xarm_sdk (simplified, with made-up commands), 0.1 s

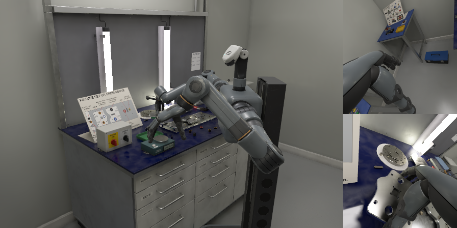R 500 -511 90, 3 -2 -100, 3 -100 2, 96, tips 17 -21 118, 30 114 119, 6 114 120, -19 113 118. L 405 451 327, 0 0 -100, -100 0 0, 96, tips 17 13 122, 29 -106 123, 6 -107 125, -18 -107 121. Base. Camera 380 1399 733, 1 -95 -32, -100 -1 0
right.set_servo_cartesian([500.1, -511.0, 90.4, 178.9, -1.8, 2.0])
right.set_gripper_position(850)
right.move_thumb(17.4, -20.5, 117.6)
right.move_index(29.9, 113.7, 119.4)
right.move_middle(5.6, 113.5, 120.4)
right.move_ring(-18.6, 113.4, 117.7)
left.set_servo_cartesian([405.2, 450.8, 326.6, 180.0, 0.0, -90.0])
left.set_gripper_position(850)
left.move_thumb(16.9, 12.7, 121.9)
left.move_index(29.1, -106.0, 123.5)
left.move_middle(5.6, -106.9, 124.6)
left.move_ring(-18.0, -107.0, 121.0)
base.move(0.0, 0.0, 0.0)

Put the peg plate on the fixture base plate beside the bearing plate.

right.set_servo_cartesian([498.9, -501.2, 92.1, 178.8, -2.3, 11.3])
right.move_thumb(17.2, 3.4, 123.6)
right.move_index(28.9, 97.7, 124.6)
right.move_middle(5.6, 106.3, 121.7)
right.move_ring(-18.7, 108.5, 119.6)
left.set_servo_cartesian([405.0, 451.4, 326.4, 180.0, 0.0, -90.0])
base.move(-0.1, 0.0, 0.0)
